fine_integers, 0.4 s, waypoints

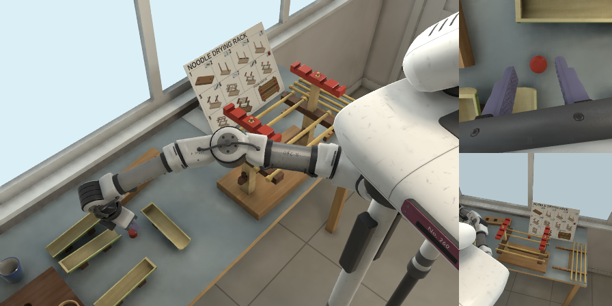R 605 544 67, 17 -30 -94, -86 -50 0, 46. Base. Camera -159 610 1100, 61 -32 -72, -47 -88 0
60526,54418,6659,25433,-14632,4531,4621,0,0,0

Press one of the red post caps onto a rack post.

60415,54268,5056,25450,-14598,4538,4021,4,-26,0
